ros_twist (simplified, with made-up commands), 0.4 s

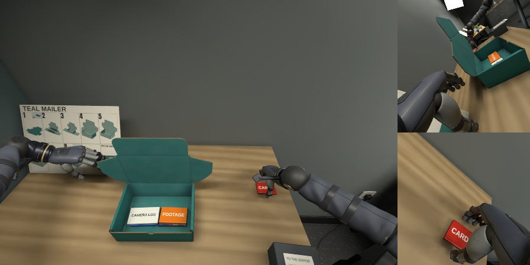R 569 -257 880, 0 0 -100, 100 2 0, 70, tips 15 4 124, 21 89 125, 4 89 125, -13 90 122, -27 91 109. L 539 404 984, 7 -37 -93, -18 91 -37, 80, tips 15 1 124, 21 -94 125, 4 -94 125, -12 -95 122, -28 -96 106. Base. Camera 135 2 1521, 77 2 -64, 3 -100 0

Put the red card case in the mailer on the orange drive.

right_twist: {linear: {x: 0.000, y: 0.000, z: -0.015}, angular: {x: 0.00, y: 0.00, z: 0.00}}
right_gripper: {position: 0.071}
right_thumb: {thumb_x: 0.000, thumb_y: 0.000, thumb_z: 0.000}
right_index: {index_x: 0.000, index_y: 0.000, index_z: 0.000}
right_middle: {middle_x: 0.000, middle_y: 0.000, middle_z: 0.000}
right_ring: {ring_x: 0.000, ring_y: 0.000, ring_z: 0.000}
right_little: {little_x: 0.000, little_y: 0.000, little_z: 0.000}
left_twist: {linear: {x: 0.000, y: 0.000, z: 0.000}, angular: {x: 0.00, y: 0.00, z: 0.00}}
left_gripper: {position: 0.080}
left_thumb: {thumb_x: 0.000, thumb_y: 0.000, thumb_z: 0.000}
left_index: {index_x: 0.000, index_y: 0.000, index_z: 0.000}
left_middle: {middle_x: 0.000, middle_y: 0.000, middle_z: 0.000}
left_ring: {ring_x: 0.000, ring_y: 0.000, ring_z: 0.000}
left_little: {little_x: 0.000, little_y: 0.000, little_z: 0.000}
cmd_vel: {linear: {x: 0.000, y: 0.000}, angular: {z: 0.000}}
